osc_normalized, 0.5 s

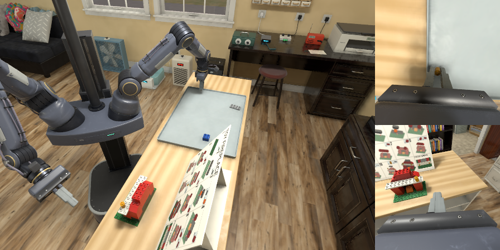R 578 -45 127, 61 59 -53, 69 -72 0, 0. L -105 650 39, 0 0 -100, 82 -58 0, 14. Base. Camera 1012 210 765, -72 22 -66, 29 96 0

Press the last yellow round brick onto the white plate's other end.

[0.001, -0.002, 0.000, 0.000, 0.000, 0.000, 0.97, 0.321, -0.246, 0.318, 0.000, 0.000, 0.000, 1.00, 0.000, 0.000, 0.000]
